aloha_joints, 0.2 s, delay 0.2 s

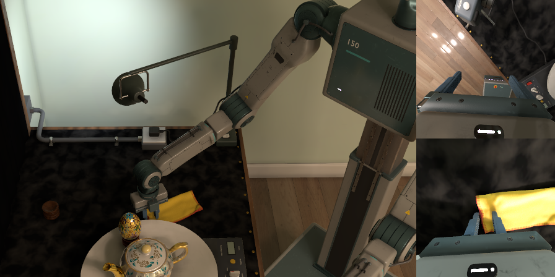R joints 14 22 62 23 -81 -78, 517 -461 13, -4 2 -100, -93 38 4, 29. L joints 43 0 59 0 -102 0, 724 240 237, 0 0 -100, 0 -100 0, 110. Torso joints 937. Camera 1374 432 1543, -57 -45 -69, -66 75 6
[0.753, 0.000, 1.028, -0.001, -1.780, 0.001, 1.00, 0.245, 0.387, 1.089, 0.393, -1.408, -1.365, 0.26, 0.937]

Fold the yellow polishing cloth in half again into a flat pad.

[0.754, -0.001, 1.025, -0.002, -1.779, 0.001, 1.00, 0.237, 0.387, 1.092, 0.397, -1.409, -1.365, 0.22, 0.937]
